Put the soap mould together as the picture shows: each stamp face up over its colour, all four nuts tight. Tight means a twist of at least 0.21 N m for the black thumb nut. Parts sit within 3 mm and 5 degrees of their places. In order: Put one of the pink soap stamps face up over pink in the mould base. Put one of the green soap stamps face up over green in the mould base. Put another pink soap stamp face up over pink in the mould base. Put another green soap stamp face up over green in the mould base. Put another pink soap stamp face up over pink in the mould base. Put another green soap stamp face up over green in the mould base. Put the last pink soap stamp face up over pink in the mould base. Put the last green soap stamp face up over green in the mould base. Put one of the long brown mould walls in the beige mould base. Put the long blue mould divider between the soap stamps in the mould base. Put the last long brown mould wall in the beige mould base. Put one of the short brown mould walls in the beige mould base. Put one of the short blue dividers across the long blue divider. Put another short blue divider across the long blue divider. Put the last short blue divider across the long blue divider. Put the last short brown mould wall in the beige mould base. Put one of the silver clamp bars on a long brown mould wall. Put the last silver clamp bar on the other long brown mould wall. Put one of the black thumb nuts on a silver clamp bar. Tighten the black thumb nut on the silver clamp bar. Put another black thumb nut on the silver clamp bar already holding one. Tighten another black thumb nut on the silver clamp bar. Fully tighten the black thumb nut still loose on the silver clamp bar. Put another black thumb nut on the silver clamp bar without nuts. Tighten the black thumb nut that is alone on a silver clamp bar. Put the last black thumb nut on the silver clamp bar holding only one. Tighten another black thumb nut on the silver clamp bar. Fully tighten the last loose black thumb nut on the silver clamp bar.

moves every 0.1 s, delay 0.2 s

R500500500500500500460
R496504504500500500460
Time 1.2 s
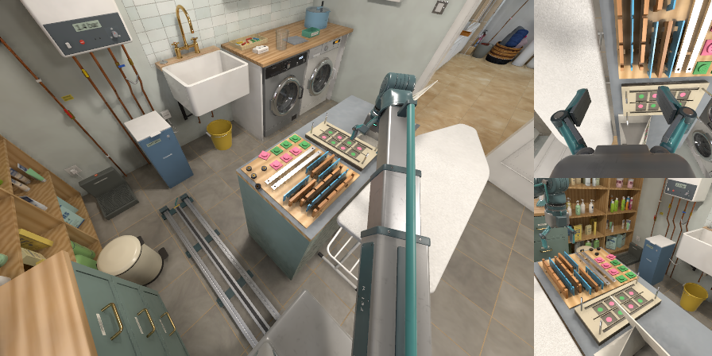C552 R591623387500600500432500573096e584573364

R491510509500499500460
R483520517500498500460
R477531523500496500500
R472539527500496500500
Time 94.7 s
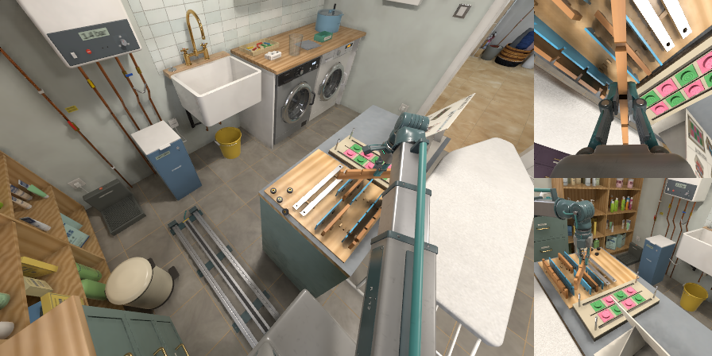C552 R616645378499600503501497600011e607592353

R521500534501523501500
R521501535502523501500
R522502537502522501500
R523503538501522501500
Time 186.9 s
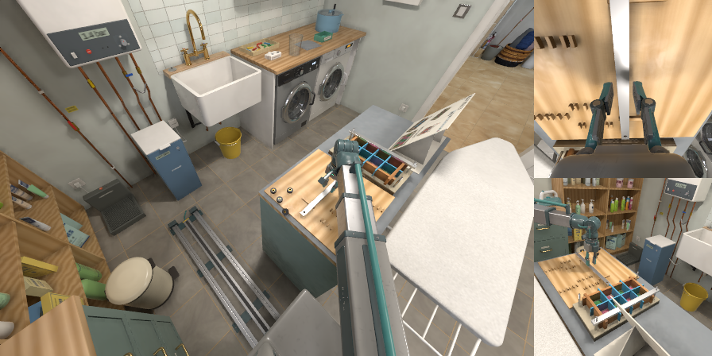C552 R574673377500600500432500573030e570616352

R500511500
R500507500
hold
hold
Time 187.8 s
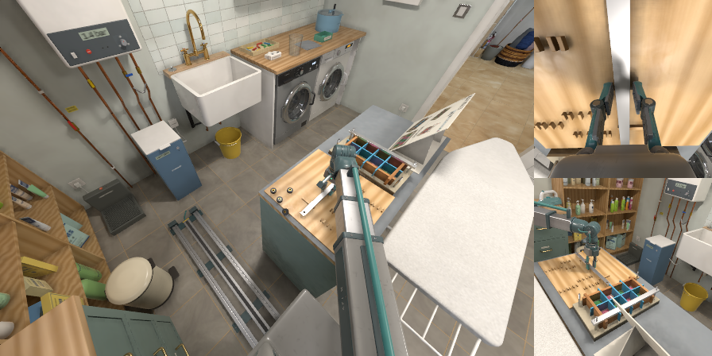C552 R574679377500600500432500573028e570621352

hold
hold
hold
R500499500
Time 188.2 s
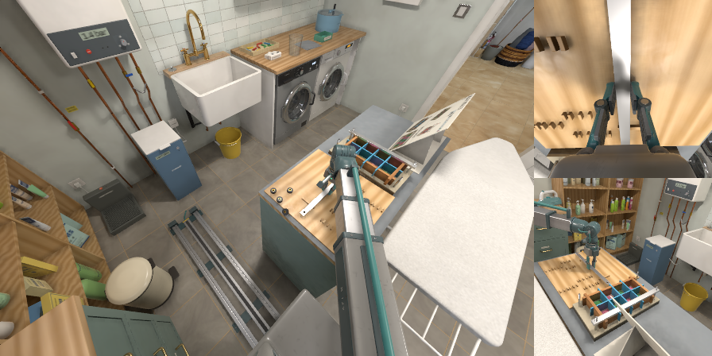C552 R574679377500600500432500573021e570621352

R500497500
R500492500
R500486500
R501477500
R501470500
R500475499
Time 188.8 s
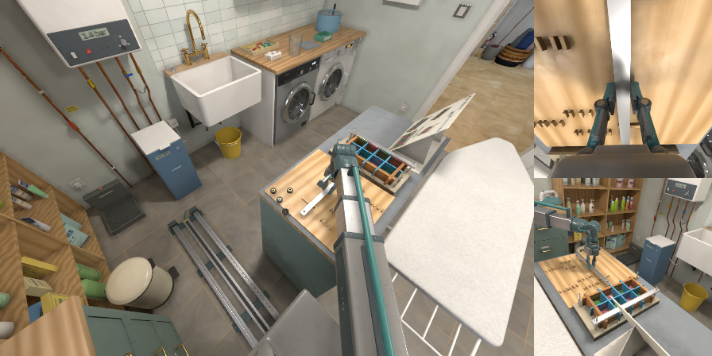C552 R574677377500600500432500573021e570620352

hold
hold
hold
hold
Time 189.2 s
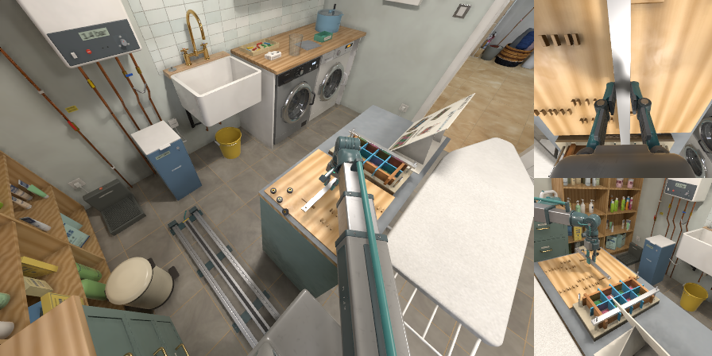C552 R574669377500600500432500573021e570613352

hold
R505490504500505500500
R511480508500510500500
R519475513500516500500
R523477516500520500500
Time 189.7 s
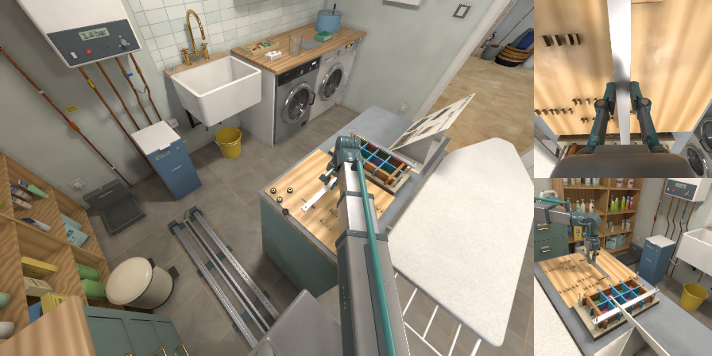C552 R574669377500600500433500574021e571612352

R525482518500523500500
R526484519500524500500
R526486518500524500500
R526488518500523500500
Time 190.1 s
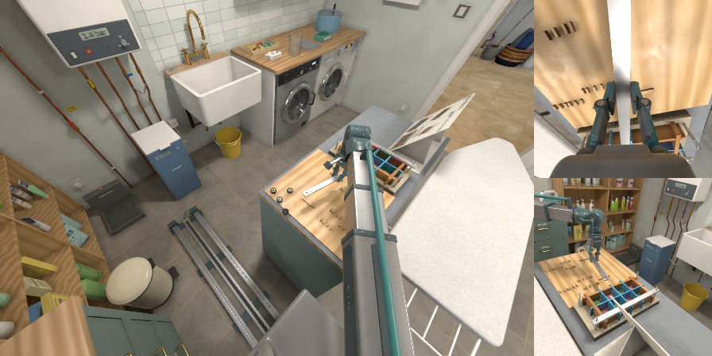C552 R583660383500600500454500589021e577606358

R526490518500523500500
R527490519500523500500
R526491519500524500500
R527491519500524499500
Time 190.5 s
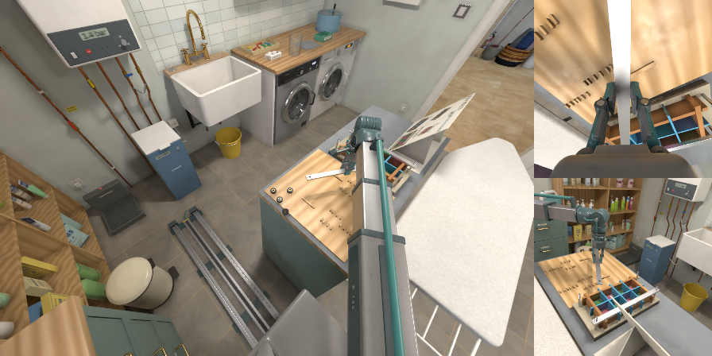C552 R592656389499600500480500598021e585602364

R526493518500524499500
R526493518500523499500
R526494518500523500500
R527494518500523500500
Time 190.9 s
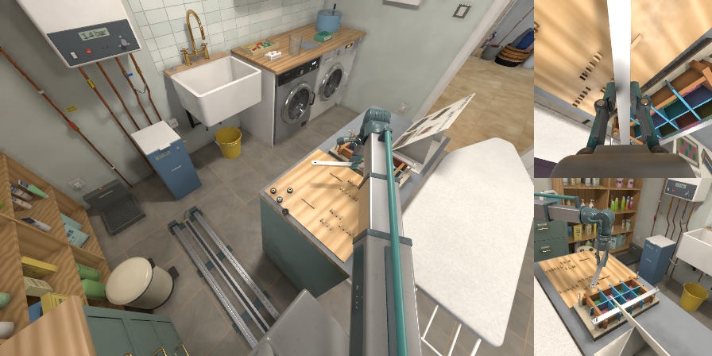C552 R601654396500600500509500600021e593600371

R526495519500524500500
R526496519500524500500
R526498518500524500500
R527499518501523500500
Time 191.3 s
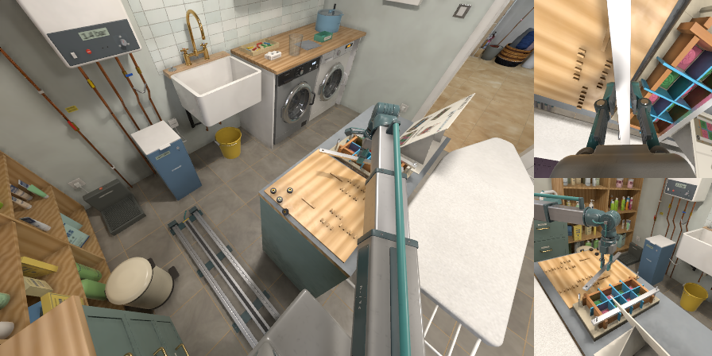C552 R610652402500600500537500593021e601598378

R526501518501523500500
R526503518500523500500
R523508516500521500500
R518511513500517500500
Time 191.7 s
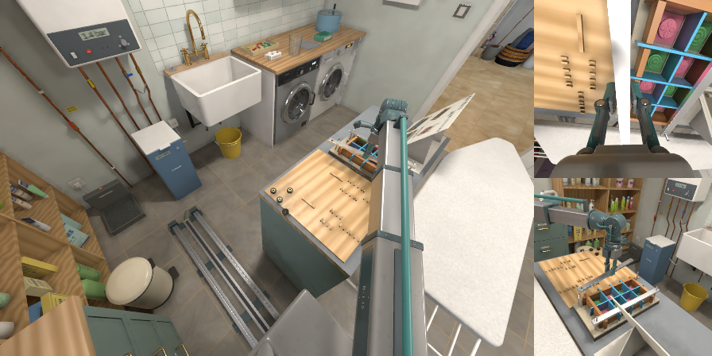C552 R618652408500600500559500581021e610598384

R510510508
hold
hold
hold
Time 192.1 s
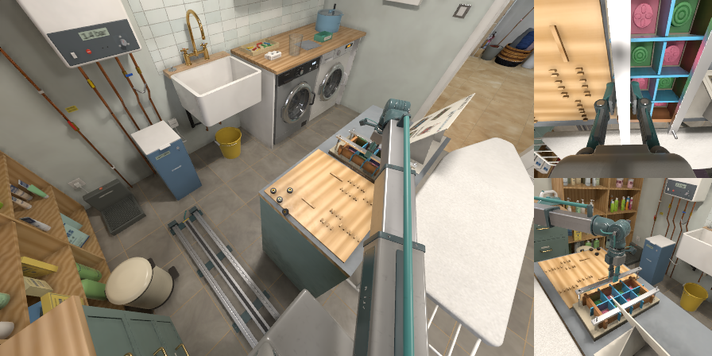C552 R625655413499600500575500566021e616600389

R501501499500501500500
R501504498
R501506498
R500506499
R500506500
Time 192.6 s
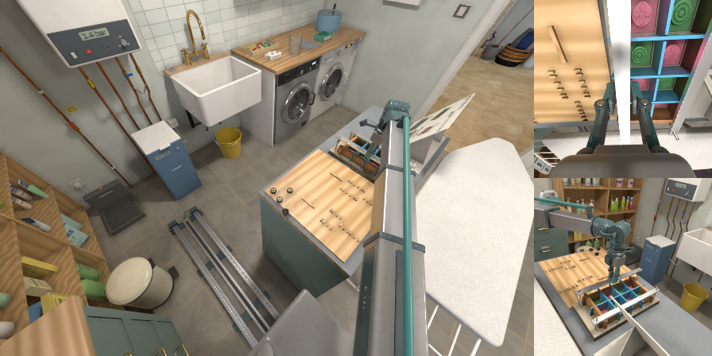C552 R625656412499600500576500565021e616601389

R500506500
hold
R500501500
hold
